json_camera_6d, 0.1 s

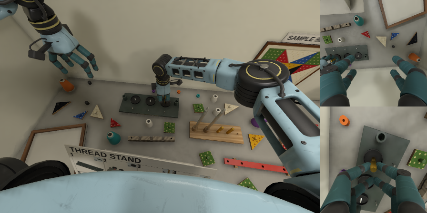R 13 -44 671, 0 52 86, 17 84 -51, 7, tips 19 -12 128, 19 11 129, -19 5 126, -19 -5 126. L -282 -132 437, 0 51 86, -98 -18 11, 80, tips 18 48 131, 19 -48 131, -19 -49 131, -19 48 131. Base. Head 5 59. Camera 620, 0 -51 -86
{"right": {"position": [0.013, -0.044, 0.671], "rotation": [0.985, -0.148, 0.087, 0.172, 0.842, -0.511], "gripper": 0.007, "thumb": [0.019, -0.012, 0.128], "index": [0.019, 0.011, 0.129], "middle": [-0.019, 0.005, 0.126], "ring": [-0.019, -0.005, 0.126]}, "left": {"position": [-0.282, -0.132, 0.437], "rotation": [-0.211, 0.840, -0.500, -0.978, -0.179, 0.112], "gripper": 0.080, "thumb": [0.018, 0.048, 0.131], "index": [0.019, -0.048, 0.131], "middle": [-0.019, -0.049, 0.131], "ring": [-0.019, 0.048, 0.131]}, "base": [0.000, 0.000, 0.000], "head": [0.085, 1.028]}

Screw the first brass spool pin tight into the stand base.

{"right": {"position": [0.012, -0.047, 0.674], "rotation": [0.999, 0.045, -0.030, -0.054, 0.858, -0.512], "gripper": 0.000, "thumb": [0.019, 0.008, 0.118], "index": [0.019, -0.021, 0.107], "middle": [-0.019, -0.019, 0.110], "ring": [-0.019, 0.019, 0.111]}, "left": {"position": [-0.282, -0.132, 0.437], "rotation": [-0.211, 0.840, -0.500, -0.978, -0.179, 0.112], "gripper": 0.081, "thumb": [0.018, 0.048, 0.131], "index": [0.019, -0.048, 0.131], "middle": [-0.019, -0.048, 0.131], "ring": [-0.019, 0.048, 0.131]}, "base": [0.000, 0.000, 0.000], "head": [0.085, 1.028]}
